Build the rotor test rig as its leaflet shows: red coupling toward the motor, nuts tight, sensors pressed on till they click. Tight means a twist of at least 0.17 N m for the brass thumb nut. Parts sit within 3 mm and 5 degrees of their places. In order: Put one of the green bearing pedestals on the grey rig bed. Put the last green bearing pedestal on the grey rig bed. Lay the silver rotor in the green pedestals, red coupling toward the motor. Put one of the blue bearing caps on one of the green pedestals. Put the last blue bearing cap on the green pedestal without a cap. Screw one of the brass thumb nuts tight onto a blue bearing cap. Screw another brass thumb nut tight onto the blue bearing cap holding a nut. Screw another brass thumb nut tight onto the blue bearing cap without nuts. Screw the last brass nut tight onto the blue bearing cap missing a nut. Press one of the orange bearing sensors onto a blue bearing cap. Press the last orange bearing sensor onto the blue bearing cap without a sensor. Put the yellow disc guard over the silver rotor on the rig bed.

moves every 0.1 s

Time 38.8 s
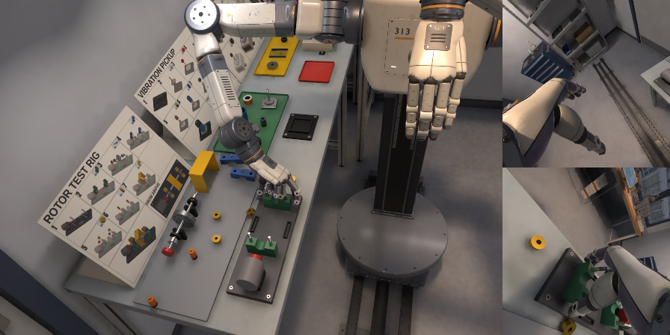C547 R477728427490594467595500470090t515494625i524599626m506599626r490540564l478540558e442633510 L545618380500600500530500595096t515512623i521394624m504394625r487393622l472396602e621614388

R500479500r500500502
R500469500r500500501e503492517
R499463500500501500500e504482515
R488465498501508499500e506476511
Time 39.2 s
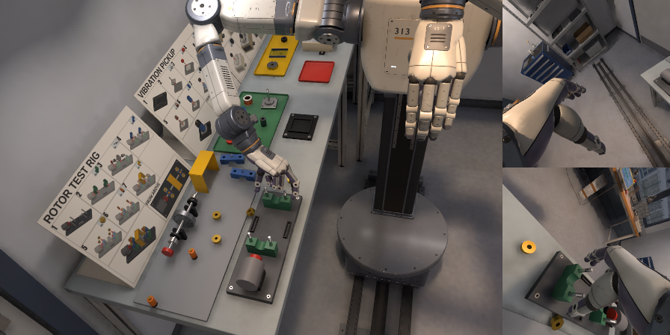C547 R477717427490594467595499470090t515494625i524599626m506599626r490540566l478539559e443630516 L545618381500600500530500595096t515512623i521394624m504394625r487393622l472396602e621613388

R472472495502519496500e507474509
R457485493503529494500e506481508
R447496491504535493500
R444506491505537492500
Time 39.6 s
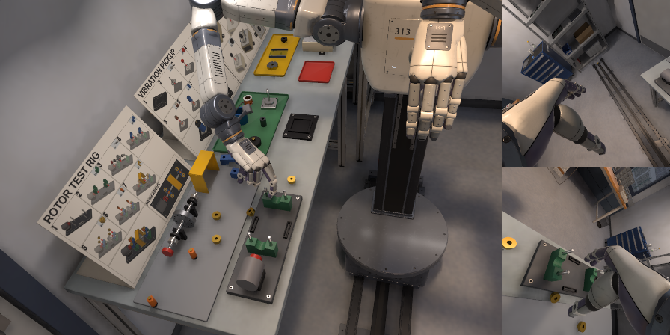C547 R462710425487596475579495439090t515494625i524599626m506599626r490540566l478539559e445622519 L545618380500600500530500595096t515512623i521394624m504394625r487393622l472396602e621614388

R442507490504538491500e499503498
R443507490504538492500e498501492
R442507489504539492500e498496486
R442507490505539492500e498491476
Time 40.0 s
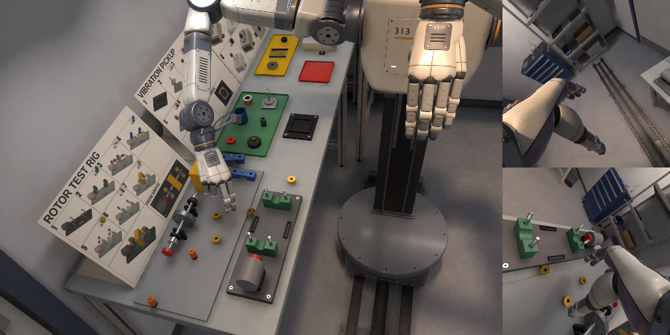C547 R439713422489599488536493407090t515494625i524599626m506599626r490540566l478539559e445622516 L545618381500600500530500595096t515512623i521394624m504394625r487393622l472396602e621613388

R442508490504539492500e499489470
R445507491504536493500e500488466
R452506491504532494500e501490466
R462504492503525496500
